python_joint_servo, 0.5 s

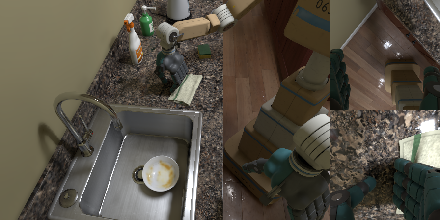R joints 24 31 80 -150 104 63, 530 -422 899, 1 -1 -100, -48 88 -2, 36, tips 0 -32 181, 43 29 183, 14 29 183, -14 29 183, -43 29 183. L joints 53 15 64 18 -115 99, 653 242 1037, 0 0 -100, 0 -100 0, 156, tips 0 97 180, 43 -93 183, 14 -93 183, -14 -93 183, -43 -93 183. Torso joints 629. Camera 974 258 1650, -32 -56 -77, -81 58 -8
right.servo_j([0.420, 0.548, 1.404, -2.613, 1.811, 1.102])
right.gripper.move(0.036)
right.move_thumb(0.000, -0.032, 0.181)
right.move_index(0.043, 0.029, 0.183)
right.move_middle(0.014, 0.029, 0.183)
right.move_ring(-0.014, 0.029, 0.183)
right.move_little(-0.043, 0.029, 0.183)
left.servo_j([0.926, 0.265, 1.110, 0.306, -2.001, 1.734])
left.gripper.move(0.156)
left.move_thumb(0.000, 0.097, 0.180)
left.move_index(0.043, -0.093, 0.183)
left.move_middle(0.014, -0.093, 0.183)
left.move_ring(-0.014, -0.093, 0.183)
left.move_little(-0.043, -0.093, 0.183)
torso.move(0.629)

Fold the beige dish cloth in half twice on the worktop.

right.servo_j([0.403, 0.539, 1.431, -2.621, 1.817, 1.130])
right.gripper.move(0.037)
right.move_index(0.043, 0.031, 0.183)
right.move_middle(0.014, 0.031, 0.184)
right.move_ring(-0.014, 0.031, 0.184)
right.move_little(-0.043, 0.031, 0.184)
